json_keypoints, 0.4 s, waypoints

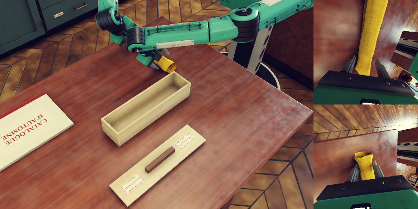R 516 -319 30, -57 12 -81, -79 17 59, 40. L 553 -151 34, -58 13 -81, -79 17 59, 60. Camera 1382 396 922, -53 -36 -76, -57 82 1
{"right": {"points": [584.6, -333.5, 127.1, 539.2, -323.7, 12.5, 492.1, -313.6, 47.5]}, "left": {"points": [622.2, -166.6, 131.0, 521.3, -144.6, 57.8, 584.8, -158.1, 10.4]}}

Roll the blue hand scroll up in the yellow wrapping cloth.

{"right": {"points": [585.0, -333.6, 126.1, 538.2, -323.6, 12.5, 493.7, -314.1, 45.6]}, "left": {"points": [629.1, -167.7, 145.6, 528.3, -145.9, 70.8, 597.2, -160.7, 22.5]}}
